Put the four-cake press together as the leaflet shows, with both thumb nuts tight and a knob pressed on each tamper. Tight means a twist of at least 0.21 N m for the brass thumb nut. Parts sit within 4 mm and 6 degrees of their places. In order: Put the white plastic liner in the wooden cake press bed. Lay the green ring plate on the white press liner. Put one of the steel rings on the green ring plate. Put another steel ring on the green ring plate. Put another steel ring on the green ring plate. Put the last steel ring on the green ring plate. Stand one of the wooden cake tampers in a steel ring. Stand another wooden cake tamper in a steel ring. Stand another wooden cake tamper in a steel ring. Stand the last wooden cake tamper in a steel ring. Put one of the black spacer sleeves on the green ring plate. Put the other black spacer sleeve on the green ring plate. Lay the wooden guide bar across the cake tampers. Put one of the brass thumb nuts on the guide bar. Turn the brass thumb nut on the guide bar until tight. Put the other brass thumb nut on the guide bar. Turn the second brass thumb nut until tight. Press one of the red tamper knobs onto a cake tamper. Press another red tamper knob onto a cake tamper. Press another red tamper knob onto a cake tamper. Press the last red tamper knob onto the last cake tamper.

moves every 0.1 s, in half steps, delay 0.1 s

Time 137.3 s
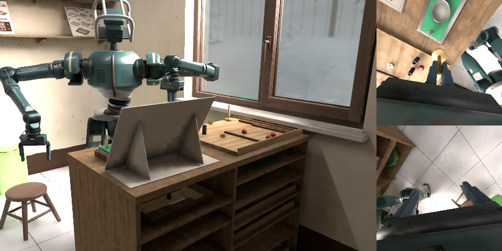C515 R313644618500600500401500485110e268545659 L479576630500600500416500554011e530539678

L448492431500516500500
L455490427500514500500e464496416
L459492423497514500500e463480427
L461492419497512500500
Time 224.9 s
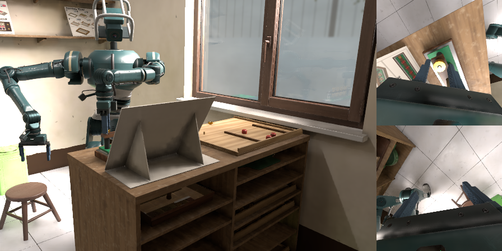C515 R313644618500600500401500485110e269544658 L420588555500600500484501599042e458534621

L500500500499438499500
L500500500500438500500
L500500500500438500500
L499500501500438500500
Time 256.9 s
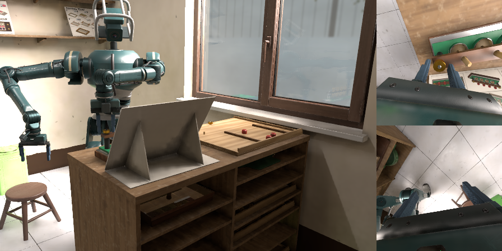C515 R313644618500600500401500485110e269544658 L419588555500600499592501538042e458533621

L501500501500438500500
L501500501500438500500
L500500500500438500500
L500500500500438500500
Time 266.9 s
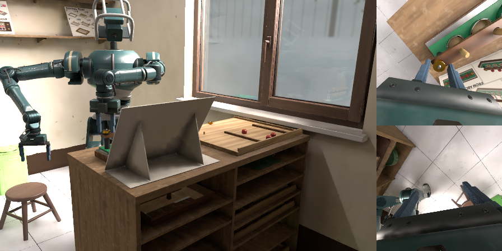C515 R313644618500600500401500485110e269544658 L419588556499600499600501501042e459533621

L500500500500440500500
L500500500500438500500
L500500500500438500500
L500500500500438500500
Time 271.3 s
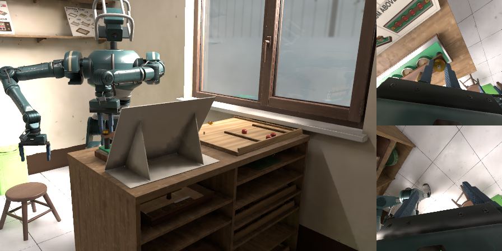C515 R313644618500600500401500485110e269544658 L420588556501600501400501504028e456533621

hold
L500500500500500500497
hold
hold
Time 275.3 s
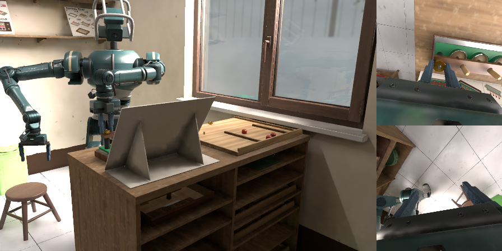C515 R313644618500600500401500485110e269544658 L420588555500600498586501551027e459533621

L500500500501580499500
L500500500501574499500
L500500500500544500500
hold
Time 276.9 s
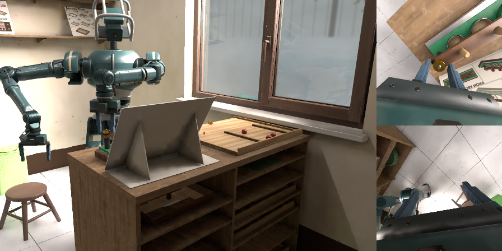C515 R313644618500600500401500485110e269544658 L419588556499600499600501496042e459533621

hold
hold
hold
hold
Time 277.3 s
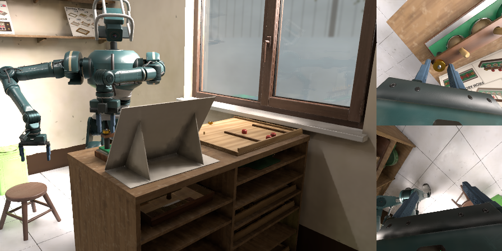C515 R313644618500600500401500485110e269544658 L419588556499600499600501496042e459533621

hold
L500500500500494500500
L500500500500472500500
L500500500500450500500
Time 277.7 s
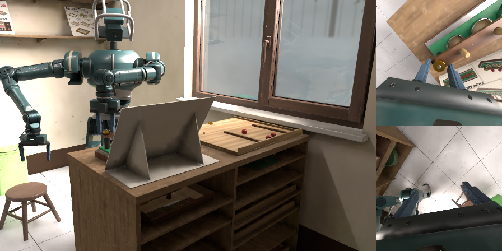C515 R313644618500600500401500485110e269544658 L419588556499600499600501498042e459533621

L500500500500440500500
L500500500500438500500
L500500500500438500500
L500500500500438500500
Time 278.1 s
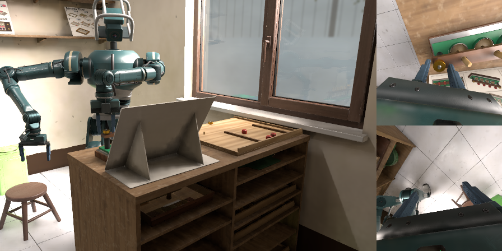C515 R313644618500600500401500485110e269544658 L419589555500600499593501538042e459533621

L500500500500438500500
L500500500500438500500
L501500501500438500500
L501500501500438500500
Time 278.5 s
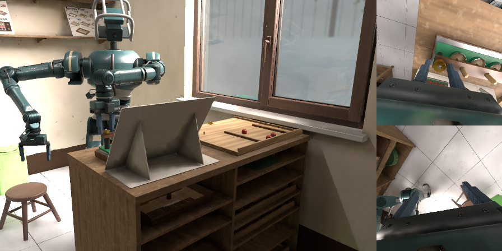C515 R313644618500600500401500485110e269544658 L420589555500600499566501576042e458533621

L500500500500438500500
L500500500500438500500
L499500501500438500500
L500500500500438500500
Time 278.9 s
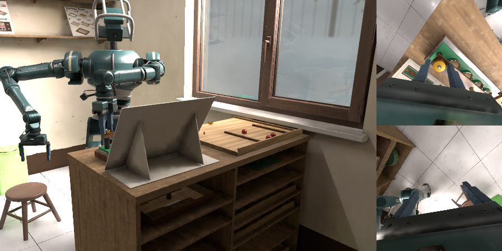C515 R313644618500600500401500485110e269544658 L420589555501600499524501597042e458533621

L500500500500438500500
L500500500500438500500
L499500501500438500500
L500500500500438500500
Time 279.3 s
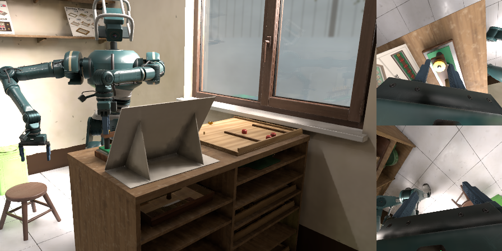C515 R313644618500600500401500485110e269544658 L420589556501600500478500598042e457533621

L500500500499438499500
L500500500499438499500
L500500500500438500500
L500500500500438500500
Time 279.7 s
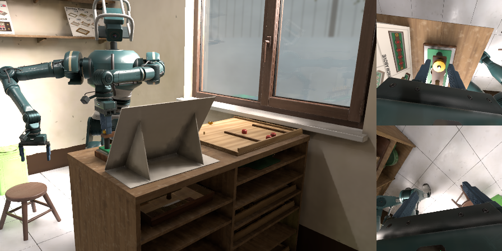C515 R313644618500600500401500485110e269544658 L420589556502600500437501577042e457533621

L500500500500440500500
L500500500500440500500
L500500500500438500500
L500500500500438500500
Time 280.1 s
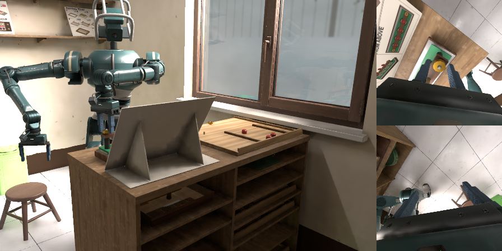C515 R313644618500600500401500485110e269544658 L420589556501600501407501536042e456533621

L500500500500444500500
L500500500500466500500
hold
hold
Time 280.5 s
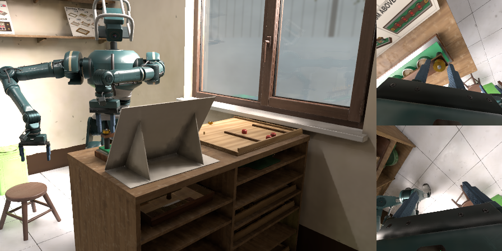C515 R313644618500600500401500485110e269544658 L420588556501600501400501504042e456533621

hold
hold
hold
hold
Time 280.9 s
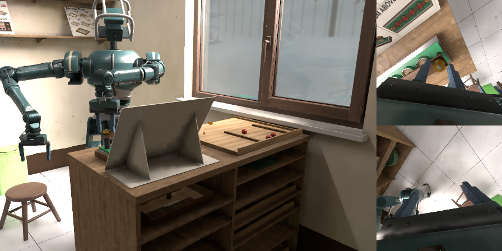C515 R313644618500600500401500485110e269544658 L420589556501600501400501504042e456533621

L500500500500500500497
hold
L500500500500500500497
hold
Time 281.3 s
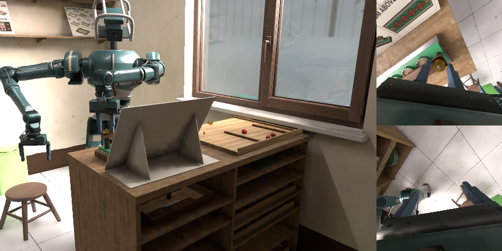C515 R313644618500600500401500485110e269544658 L420589556501600501400501504039e456533621

L500500500500500500497
hold
L500500500500500500497
hold
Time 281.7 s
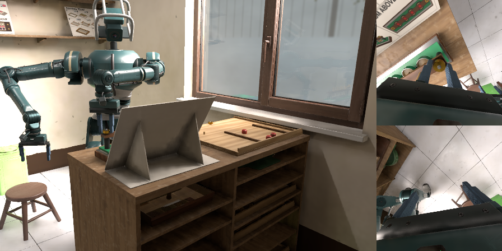C515 R313644618500600500401500485110e269544658 L420589556501600501400501504033e456533621

L500500500500500500497
hold
L500500500500500500497
hold
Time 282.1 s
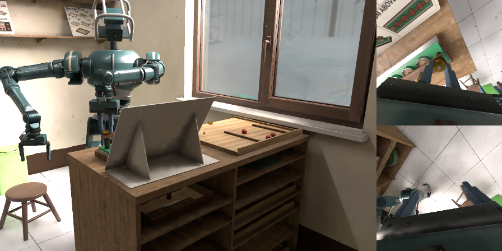C515 R313644618500600500401500485110e269544658 L420589556501600501400501504028e456533621

L500500500500500500497
hold
hold
hold
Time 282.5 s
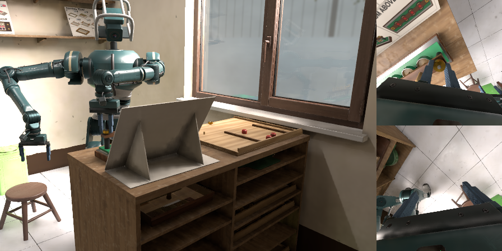C515 R313644618500600500401500485110e269544658 L420589556501600501400501504027e456533621

L500500500500500500497
hold
hold
hold
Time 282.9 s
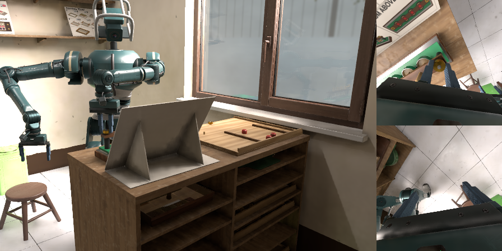C515 R313644618500600500401500485110e269544658 L420589556501600501400501504027e456533621

hold
hold
hold
hold
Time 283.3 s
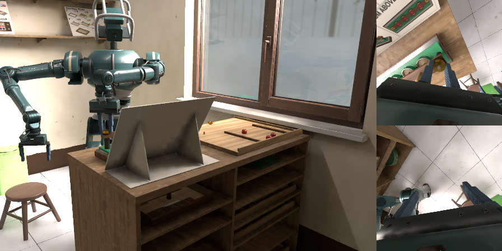C515 R313644618500600500401500485110e269544658 L420589556501600501400501504027e456533621

hold
hold
hold
hold
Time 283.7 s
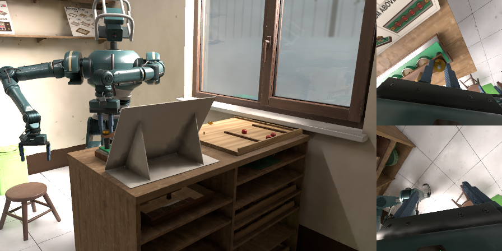C515 R313644618500600500401500485110e269544658 L420589556501600501400501504027e456533621

hold
L500500500500506500500
L501500499500536500500
L501500499500566500500
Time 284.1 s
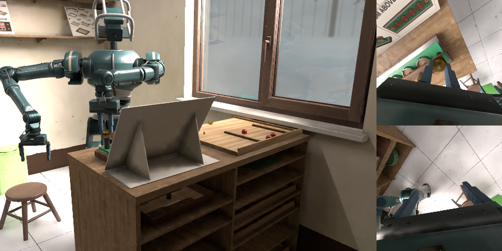C515 R313644618500600500401500485110e269544658 L420589556501600501400501506027e456533621

L501500499500578500500
L501500499500580500500
L500500500500580500500
L500500500500580500500
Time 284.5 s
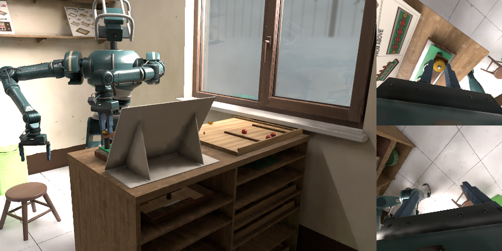C515 R313644618500600500401500485110e269544658 L420589556502600501417501556027e456533621

L500500500500580500500
L500500500500580500500
L500500500500580500500
L500500500500580500500
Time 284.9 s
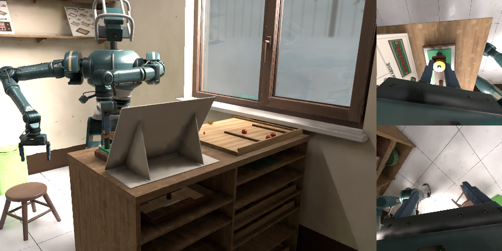C515 R313644618500600500401500485110e269544658 L420589556502600500470501595027e457533621

L500500500500580500500
L500500500500580500500
L500500500500580500500
L500500500500580500500
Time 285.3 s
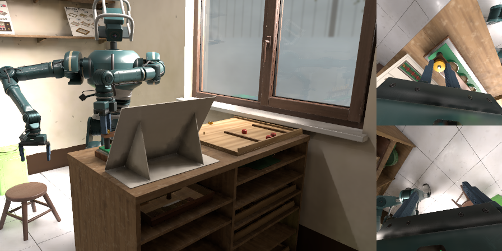C515 R313644618500600500401500485110e269544658 L420589555501600499522501598027e458533621

L500500500500580500500
L500500500500580500500
L500500500500580500500
L500500500501580499500
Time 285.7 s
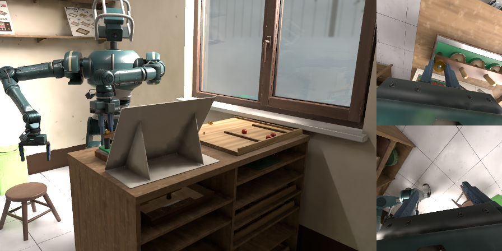C515 R313644618500600500401500485110e269544658 L420589555500600498573501568027e459533621

L500500500501580499500
L500500500500580500500
L500500500500574500500
L500500500500544500500
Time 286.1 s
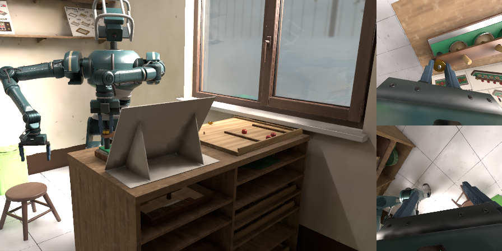C515 R313644618500600500401500485110e269544658 L419589556499600498600501509027e459533621

hold
L500500500500502500500
hold
hold
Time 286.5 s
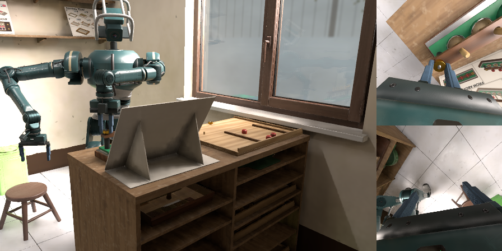C515 R313644618500600500401500485110e269544658 L419589556499600499600501496027e459533621

L500500500500500500515
hold
hold
hold
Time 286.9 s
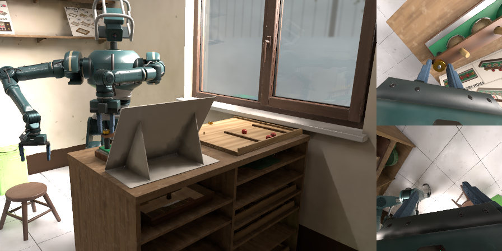C515 R313644618500600500401500485110e269544658 L419589556499600499600501496042e459533621

hold
hold
hold
hold
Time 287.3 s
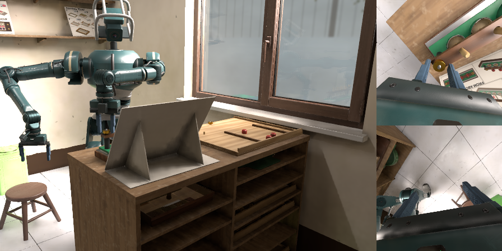C515 R313644618500600500401500485110e269544658 L419589556499600499600501496042e459533621

hold
hold
hold
hold
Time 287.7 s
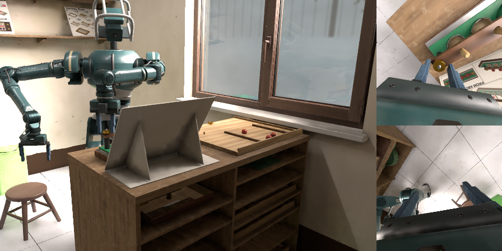C515 R313644618500600500401500485110e269544658 L419589556499600499600501496042e459533621

hold
hold
L500500500500500500497
hold
